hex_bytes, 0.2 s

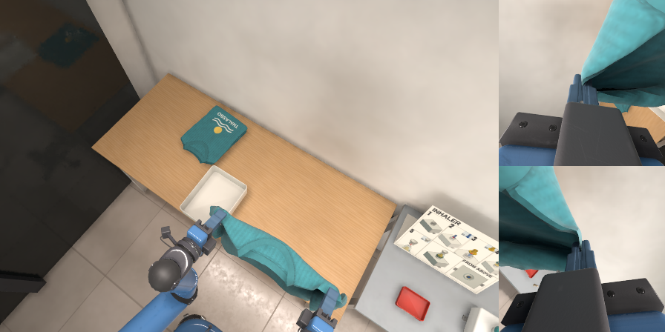R 210 833 13, 53 38 76, 22 -93 31, 3. L -88 833 224, 54 37 76, -21 93 -31, 3. Base. Camera 2388, 0 91 42, 100 0 0

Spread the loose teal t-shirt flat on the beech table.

800800800800800800FFF800800800800800800FF7800800800
